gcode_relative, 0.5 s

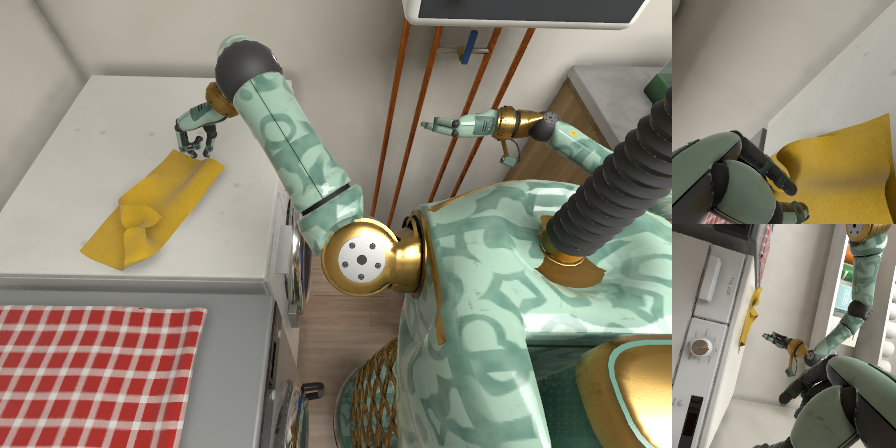R 468 9 949, 64 64 -42, -52 77 38, 28, tips 13 11 104, 13 68 106, 5 37 62. L 377 477 944, -12 15 -98, 34 -92 -18, 3, tips 13 -27 105, 13 -49 106, 6 -37 63. Camera -115 217 1439, 56 -1 -83, 1 -100 2

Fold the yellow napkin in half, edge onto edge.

T1 G91 G1 X0.0 Y0.0 Z0.0 A0.0 B0.0 C0.0 S28.7
T2 G91 G1 X-39.6 Y53.2 Z-50.8 A4.4 B1.3 C14.4 S0.0
T2 M100 (thumb) 0.5 -3.0 -1.0
T2 M100 (index) 0.3 1.0 0.2
T2 M100 (middle) 0.0 0.0 -1.1
